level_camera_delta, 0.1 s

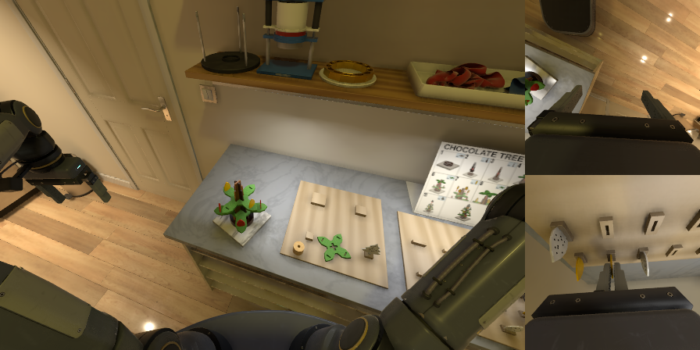R 767 679 129, 54 82 -19, 34 0 94, 6. L -474 422 335, 0 100 0, -100 0 -3, 110. Base. Camera 1586, 0 71 70, 100 0 0

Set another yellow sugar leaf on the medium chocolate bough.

R500500500500500500499 L500500500500500500500 B500500500
